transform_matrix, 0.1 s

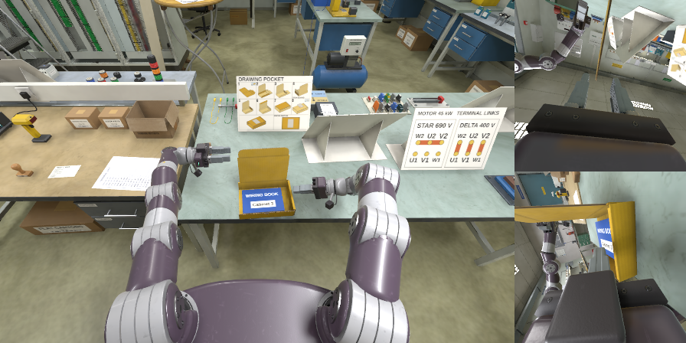R 541 -166 86, 17 92 -34, 2 -35 -94, 0. L 625 119 215, 5 -100 0, 99 5 -9, 40. Base. Head 0 50. Camera 22 0 830, 64 0 -77, 0 -100 0
right matrix: 0.986 0.023 0.165 0.541 -0.147 -0.353 0.924 -0.166 0.079 -0.935 -0.345 0.086; gripper: 0.000
left matrix: -0.087 0.995 0.055 0.625 -0.005 0.054 -0.999 0.119 -0.996 -0.087 0.000 0.215; gripper: 0.040
base: 0.000 0.000 0.000
head: -0.002 0.873

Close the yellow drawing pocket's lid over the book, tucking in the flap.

right matrix: 0.986 0.023 0.165 0.541 -0.147 -0.353 0.924 -0.166 0.079 -0.935 -0.345 0.085
left matrix: -0.087 0.995 0.054 0.626 -0.006 0.054 -0.999 0.117 -0.996 -0.088 0.001 0.215
head: 0.000 0.873
